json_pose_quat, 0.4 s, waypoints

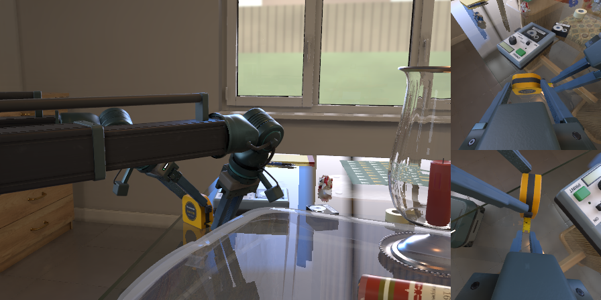R 797 17 19, -8 46 -89, 99 16 0, 15. L 769 96 65, 71 11 -70, 17 -99 1, 63. Camera 349 -704 335, 53 83 -18, 84 -54 0
{"right": {"position": [0.797, 0.017, 0.019], "rotation": [0.182, -0.629, -0.740, -0.153], "gripper": 0.015}, "left": {"position": [0.769, 0.096, 0.065], "rotation": [0.028, -0.917, -0.080, -0.389], "gripper": 0.063}}

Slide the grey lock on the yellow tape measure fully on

{"right": {"position": [0.824, -0.144, 0.020], "rotation": [0.182, -0.630, -0.739, -0.154], "gripper": 0.000}, "left": {"position": [0.768, 0.096, 0.064], "rotation": [0.034, -0.918, -0.077, -0.387], "gripper": 0.058}}
